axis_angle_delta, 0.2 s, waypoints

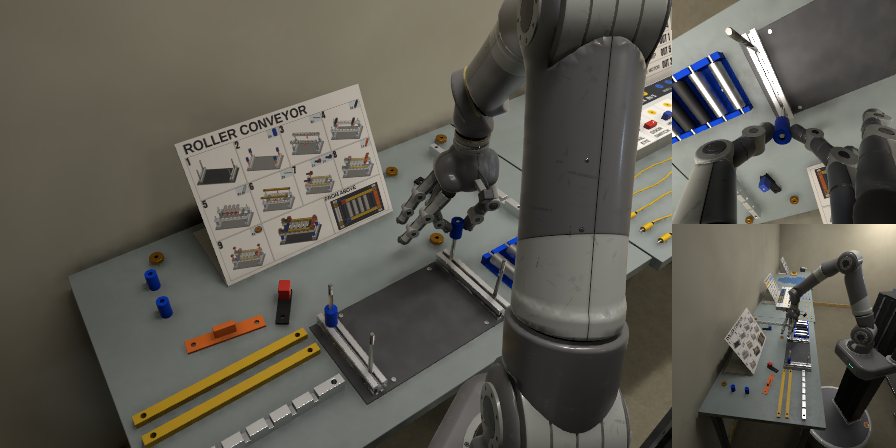R 322 -416 937, 0 0 -100, 77 64 0, 18, tips 0 -24 175, 30 108 170, 0 17 178, -30 99 175. Base. Camera 86 347 1635, 41 -61 -67, -84 -55 -1

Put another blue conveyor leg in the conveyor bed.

position: -0.1 0.0 -2.5; rotation: 0.45 -0.39 0.80 0.6; gripper: 0.3; thumb: 0.0 0.9 -0.3; index: 0.0 0.1 -0.1; middle: 0.0 -1.3 -0.5; ring: 0.0 0.0 0.0
base: 0.0 0.0 0.0
